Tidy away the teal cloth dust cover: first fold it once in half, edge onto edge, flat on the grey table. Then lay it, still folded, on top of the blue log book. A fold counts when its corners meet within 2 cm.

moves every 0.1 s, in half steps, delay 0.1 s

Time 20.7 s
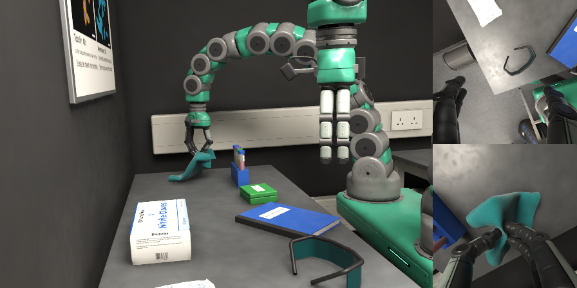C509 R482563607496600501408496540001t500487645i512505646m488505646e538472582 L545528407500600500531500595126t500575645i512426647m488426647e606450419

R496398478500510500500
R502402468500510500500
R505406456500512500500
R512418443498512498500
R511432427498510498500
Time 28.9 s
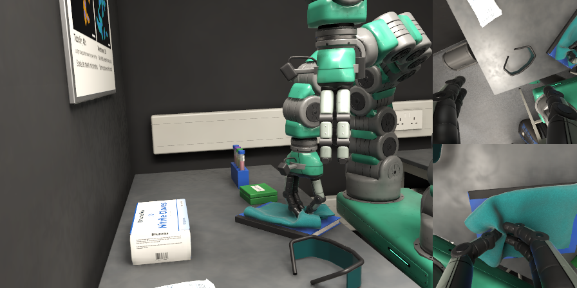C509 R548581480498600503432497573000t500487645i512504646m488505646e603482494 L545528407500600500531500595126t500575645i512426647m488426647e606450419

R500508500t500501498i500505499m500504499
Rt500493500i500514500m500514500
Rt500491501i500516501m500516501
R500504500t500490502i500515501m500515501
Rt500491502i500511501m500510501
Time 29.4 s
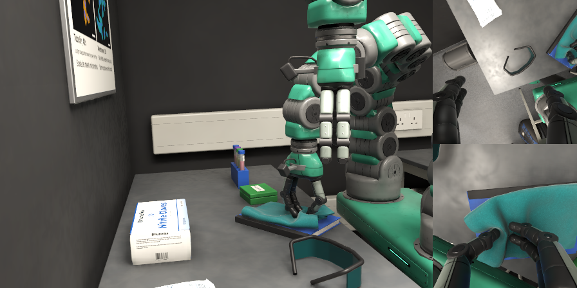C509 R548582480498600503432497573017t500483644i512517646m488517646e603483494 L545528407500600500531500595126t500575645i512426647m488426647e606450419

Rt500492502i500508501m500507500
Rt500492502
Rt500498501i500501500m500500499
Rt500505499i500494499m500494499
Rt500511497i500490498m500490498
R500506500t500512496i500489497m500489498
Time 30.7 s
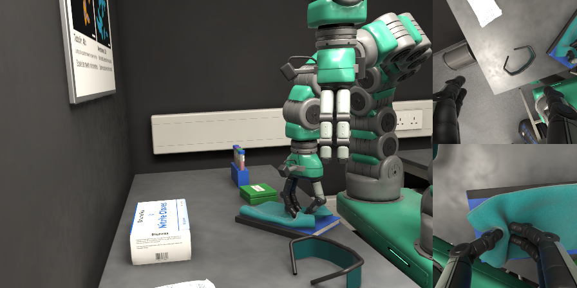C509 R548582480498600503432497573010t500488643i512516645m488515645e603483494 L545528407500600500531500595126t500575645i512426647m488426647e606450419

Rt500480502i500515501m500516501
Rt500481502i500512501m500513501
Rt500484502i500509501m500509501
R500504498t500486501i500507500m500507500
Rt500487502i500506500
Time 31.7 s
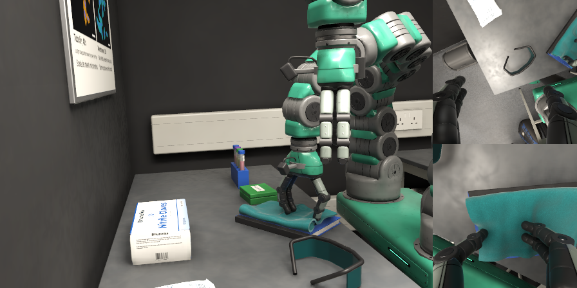C509 R548580480498600503432497573052t500465645i512534646m488534646e603482494 L545528407500600500531500595126t500575645i512426647m488426647e606450419

R496438500t500495501i500503501m500502501
R486424493
R479416486m500506501
R467418482
R459420479
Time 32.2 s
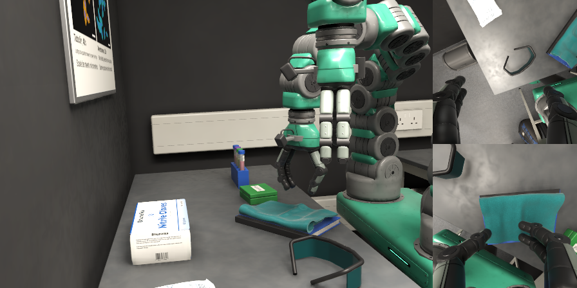C509 R545562478498600503432497573046t500468645i512531647m488531647e603474498 L545528407500600500531500595126t500575645i512426647m488426647e606450419

R454422477
R454424475
R458432477
R463442481
R469454484
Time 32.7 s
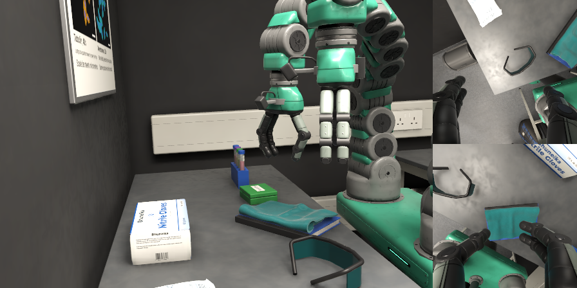C509 R534542472498600504432496573048t500467645i512532647m488532647e590465501 L545528407500600500531500595126t500575645i512426647m488426647e606450419

R479466488
R487480491
hold
hold
hold
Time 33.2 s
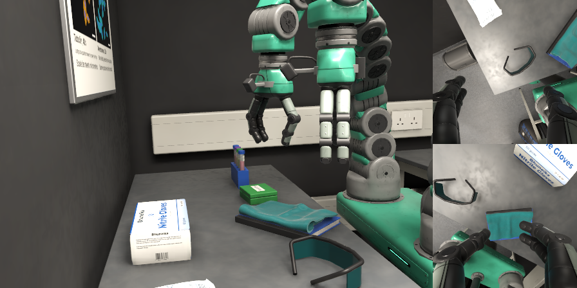C509 R529534470498600503432497573048t500467645i512532647m488532647e582462504 L545528407500600500531500595126t500575645i512426647m488426647e606450419

R510506497500494500500t500497500i500503500m500503500
R523514492500486500500t500493500i500507500m500507500
R535522486500480500500
R541526485500476500500
R549532481500472498500
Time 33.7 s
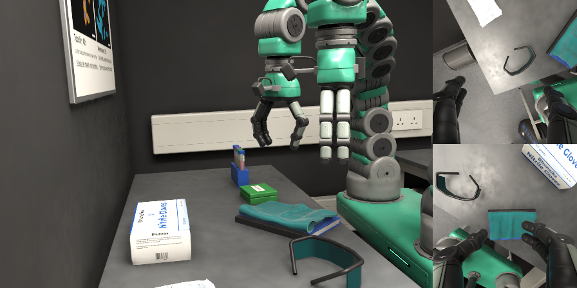C509 R534537468498600503426497567058t500462645i512537647m488537647e587463502 L545528407500600500531500595126t500575645i512426647m488426647e606450419

R556534480500468498500
R560538480500466498500
R560538478500464500500
R560538478500464500500
R560538480500466498500
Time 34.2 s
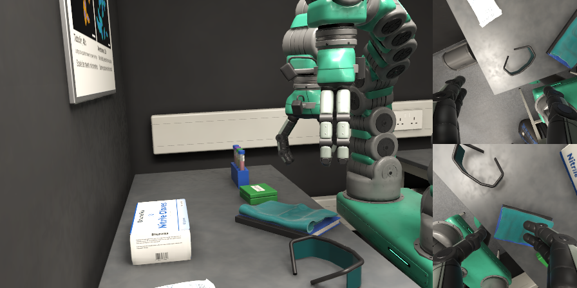C509 R548546462498600502409498542062t500460645i512539647m488539647e600467497 L545528407500600500531500595126t500575645i512426647m488426647e606450419

R560540478500466498500
R556542478500464498500e547526485
R551546482500464498500
R549548481498466498500e535518490
R545554483498466500500e523506494
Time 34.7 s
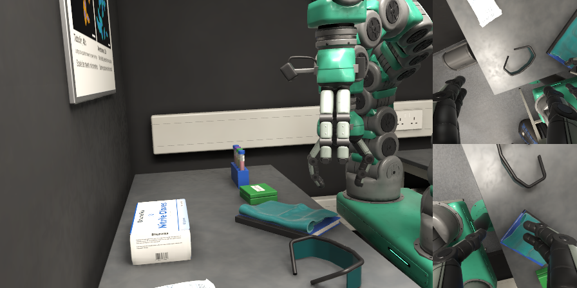C509 R563558457499600502401499511062t500460645i512539647m488539647e613473493 L545528407500600500531500595126t500575645i512426647m488426647e606450419

R541560487500466500500e510502495
R535560488500466498500
R527556490498470500500e503510490
R523546492498476500500e498504494
R519542493500482500500e499508492
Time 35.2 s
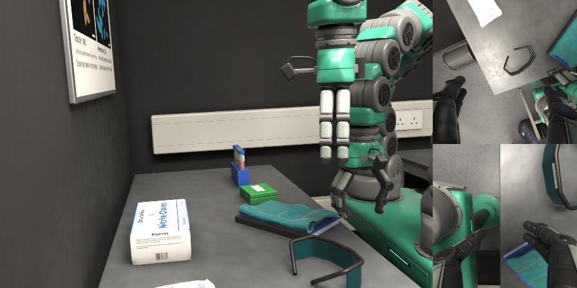C509 R573573453500600501402500480062t500460645i512539647m488539647e616475490 L545528407500600500531500595126t500575645i512426647m488426647e606450419

R514534497500490500500
R510524497
R506512498
hold
hold
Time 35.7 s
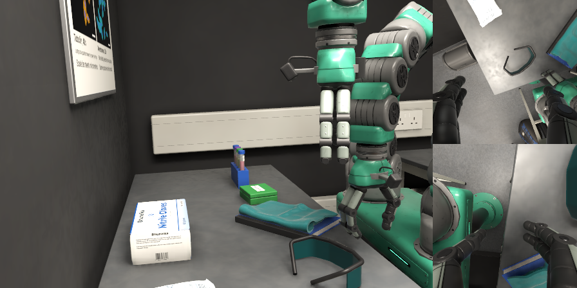C509 R577581452500600501404501472062t500460645i512539647m488539647e616478488 L545528407500600500531500595126t500575645i512426647m488426647e606450419

R496490502500506500500t500503500i500497500m500497500
R492482505500514500500t500508500i500492500m500492500
R487474509500520502500t500502500i500499500m500499500
R483468513502524502500t500506499i500495499m500495499
R479464517502528500500t500503500i500496500m500496500
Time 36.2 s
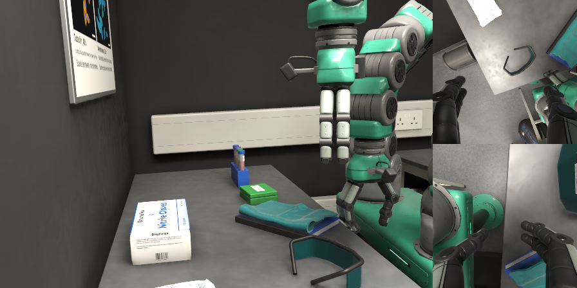C509 R575578453500600500402500480053t500465645i512534647m488534647e616476490 L545528407500600500531500595126t500575645i512426647m488426647e606450419

R472462522500534500500t500505500i500495500m500495500
R468468530500536500500t500504500i500496500m500496500
R465476536502536500500t500504500
R463484539502536502500t500509498i500493499m500493499
R463490541502536502500t500501500i500499500m500499500
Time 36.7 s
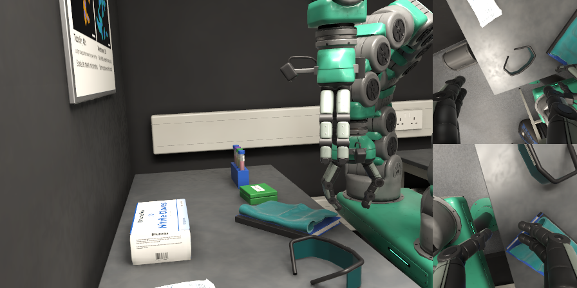C509 R568569460500600501401500511043t500470645i512530646m488530646e614472494 L545528407500600500531500595126t500575645i512426647m488426647e606450419

R463496541502536502500
R463498539502534502500t500496501
R463498541500534502500
R463498541500536502500
R463498541502536502500
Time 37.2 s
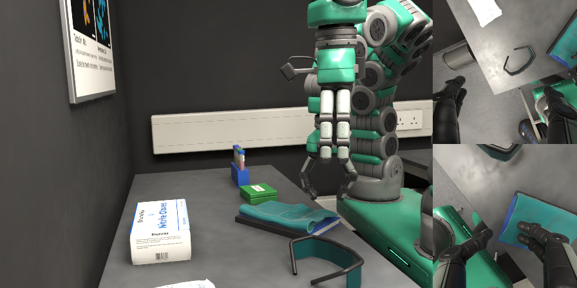C509 R558567471499600501409498542040t500471645i512528646m488528646e610472498 L545528407500600500531500595126t500575645i512426647m488426647e606450419

R463500539502534502500
R465504538500534502500
R469512536500530502500
R474526532502520502500
R480538525
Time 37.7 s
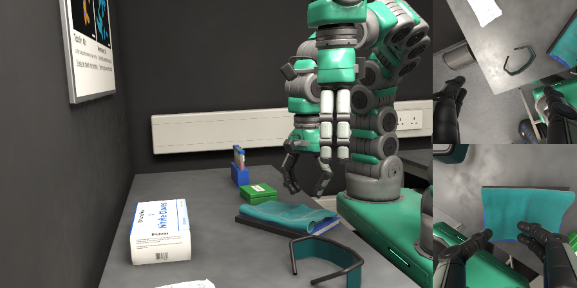C509 R549568482498600502427498568041t500471645i512528646m488528646e604472501 L545528407500600500531500595126t500575645i512426647m488426647e606450419

R489538515502502500500
R495530508
hold
R500504500
hold
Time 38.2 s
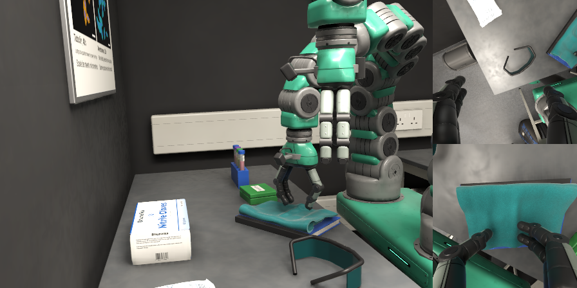C509 R546576486498600503430497571041t500471645i512528646m488528646e600475500 L545528407500600500531500595126t500575645i512426647m488426647e606450419

hold
R500504500
R502508500
R504510502
R504510502
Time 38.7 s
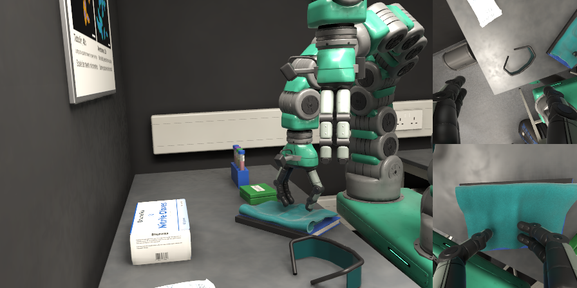C509 R546577486498600503430496571041t500471645i512528646m488528646e600476500 L545528407500600500531500595126t500575645i512426647m488426647e606450419

R504510502
R504510502
R502510500
R500512500
R500512500
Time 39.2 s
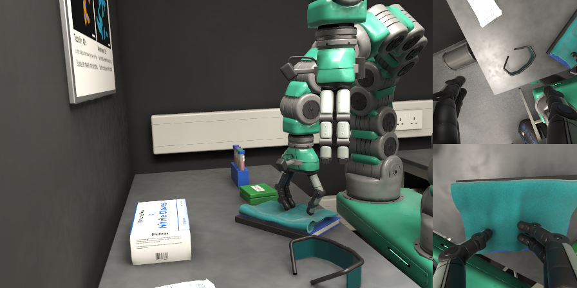C509 R547580486498600503430496571041t500471645i512528646m488528646e600477499 L545528407500600500531500595126t500575645i512426647m488426647e606450419

R500512500
R500510500
R500512500
R500500500
Rt500499501
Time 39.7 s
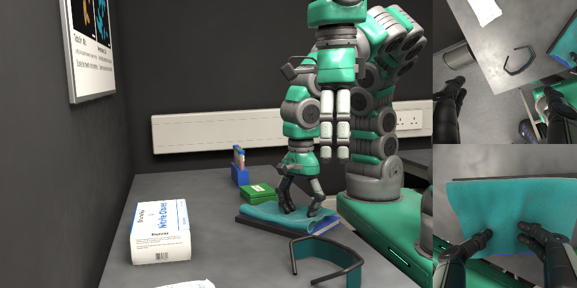C509 R547582486498600503430497571041t500471645i512529646m488529646e599478499 L545528407500600500531500595126t500575645i512426647m488426647e606450419

hold
Rt500499501
hold
Ri500499501
Rt500502500m500498500
Rt500505500i500495500m500496500
R498504500498500502500i500494500m500496500
Rt500505500m500496500
R500504500t500505500i500494500m500496500
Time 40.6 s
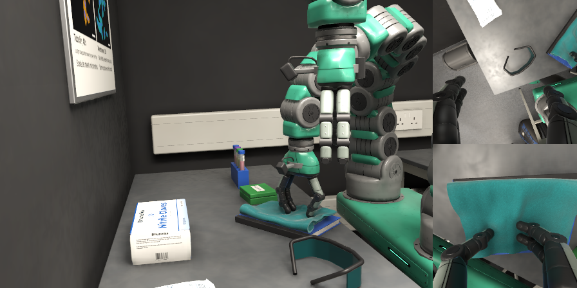C509 R547582486498600502430497571035t500474646i512526647m488526646e600477499 L545528407500600500531500595126t500575645i512426647m488426647e606450419

Rt500505500i500494500m500496500
Rt500505500i500494500m500496500
Rt500505500i500494499m500496500
Rt500505500i500494499m500496500
R500506498t500505500i500494499m500496500
